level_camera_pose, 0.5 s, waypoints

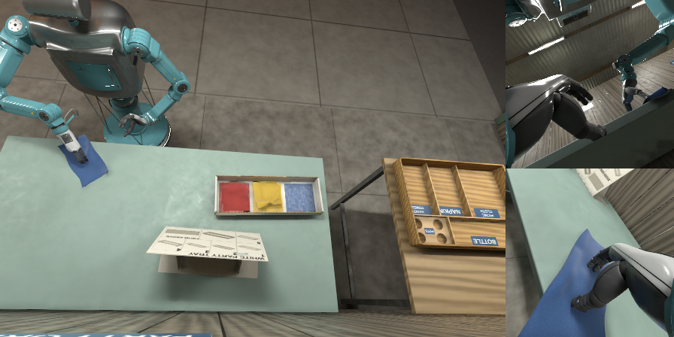R -660 1261 624, 1 100 0, 53 -1 -85, 70, tips 15 4 124, 21 89 125, 4 89 125. L -506 1287 781, -38 -9 -92, 0 100 -9, 60, tips 15 -9 124, 21 -84 125, 4 -84 126. Base. Camera 2076, 11 90 42, 99 -13 0
R335815406501600500553499415070t500500500i500500500m500500500 L373822445462491408500600491060t500500500i500500500m500500500 B500500500

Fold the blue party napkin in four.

R341816408500600499529499404070t500501500
